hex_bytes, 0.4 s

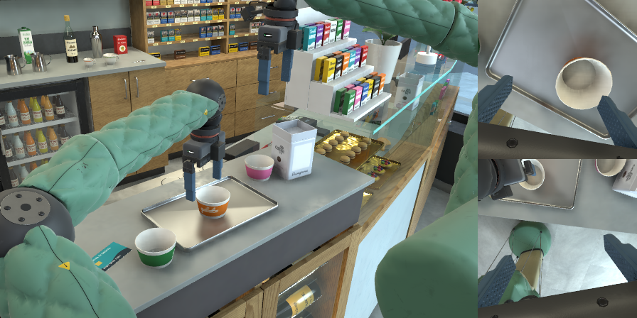R 89 262 903, 0 100 0, 46 0 89, 110. L -61 505 873, 0 100 0, 46 0 89, 106. Camera 609, 2 45 89, 100 -4 0

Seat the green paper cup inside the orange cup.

8077F780080080080100083E38E7CD80080080108E
